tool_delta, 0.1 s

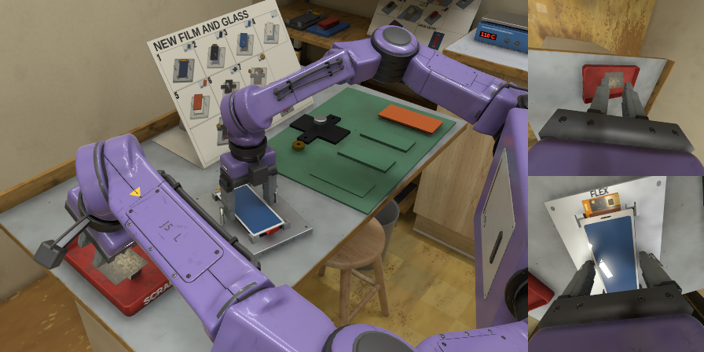R -30 619 744, 0 100 0, 85 0 53, 79. L -240 495 500, -38 86 33, -65 -50 57, 26. Base. Camera 654, 0 59 80, 100 0 0

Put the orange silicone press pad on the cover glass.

R500500496500500500500 L500500500
